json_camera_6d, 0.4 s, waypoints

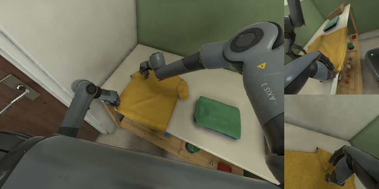R 18 -135 755, 0 55 84, -40 -77 50, 34, tips 17 22 124, 26 72 125, 6 72 124, -15 72 121. L -170 64 667, 0 54 84, -97 20 -13, 0, tips 17 -43 124, 25 -60 124, 6 -55 127, -13 -51 121. Base. Head 11 57. Camera 1401, 0 -54 -84
{"right": {"position": [0.018, -0.135, 0.755], "rotation": [-0.915, 0.338, -0.219, -0.403, -0.767, 0.500], "gripper": 0.034, "thumb": [0.017, 0.022, 0.124], "index": [0.026, 0.072, 0.125], "middle": [0.006, 0.072, 0.124], "ring": [-0.015, 0.072, 0.121]}, "left": {"position": [-0.170, 0.064, 0.667], "rotation": [0.238, 0.818, -0.523, -0.971, 0.200, -0.129], "gripper": 0.000, "thumb": [0.017, -0.043, 0.124], "index": [0.025, -0.060, 0.124], "middle": [0.006, -0.055, 0.127], "ring": [-0.013, -0.051, 0.121]}, "base": [0.000, 0.000, 0.000], "head": [0.199, 1.002]}

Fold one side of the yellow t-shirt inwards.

{"right": {"position": [0.014, -0.146, 0.764], "rotation": [-0.916, 0.339, -0.215, -0.401, -0.770, 0.496], "gripper": 0.034, "thumb": [0.017, 0.021, 0.124], "index": [0.026, 0.072, 0.125], "middle": [0.006, 0.072, 0.125], "ring": [-0.015, 0.072, 0.121]}, "left": {"position": [-0.170, 0.064, 0.667], "rotation": [0.238, 0.818, -0.524, -0.971, 0.201, -0.129], "gripper": 0.000, "thumb": [0.021, -0.073, 0.110], "index": [0.024, -0.047, 0.119], "middle": [0.006, -0.040, 0.120], "ring": [-0.013, -0.052, 0.121]}, "base": [0.000, 0.000, 0.000], "head": [0.200, 1.002]}
